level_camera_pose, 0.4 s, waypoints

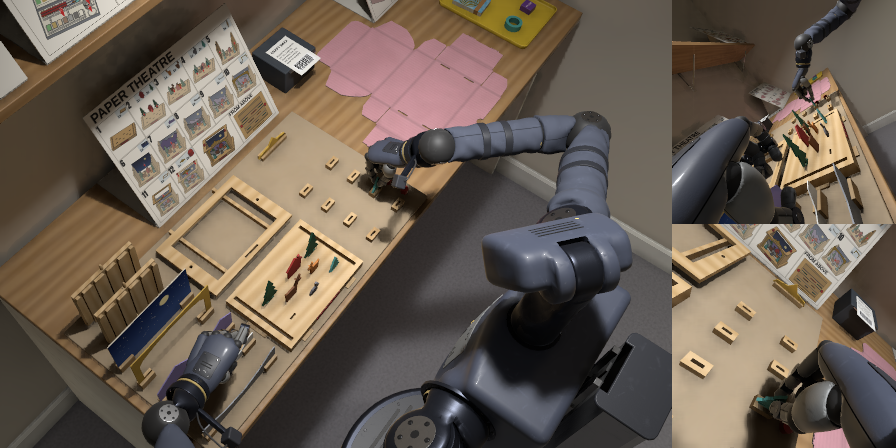R 180 1314 914, 0 100 0, -81 0 59, 0, tips 15 39 125, 16 55 126, 7 44 74, -10 40 66, -21 39 60. L -96 1247 475, 24 85 48, -36 53 -77, 18, tips 17 -24 107, 17 -70 108, 7 -43 74, -10 -40 66, -21 -39 59. Base. Camera 2194, 6 85 52, 100 -7 0
R545829478500600500419500559000t500500500i500500500m500500500r500500500l500500500 L476812369524585548464553423018t500500500i500500500m500500500r500500500l500500500 B500500500

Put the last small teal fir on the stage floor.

R545825478t501509497i501492497m500500495r500500495l501500497 Lm500500499
